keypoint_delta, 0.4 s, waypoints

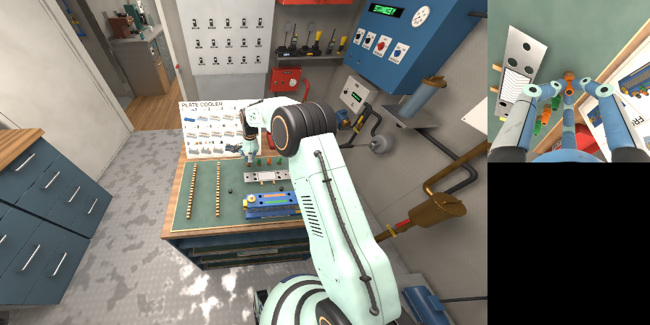R 27 618 567, 0 100 0, -9 0 100, 9, tips 0 -12 146, 11 6 146, -11 6 147. Base. Head -5 49. Camera 680, 0 75 66, 100 0 0

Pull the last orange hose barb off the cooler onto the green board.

R500504500499500509501500491t500511495i486493492m515492491 B500500500
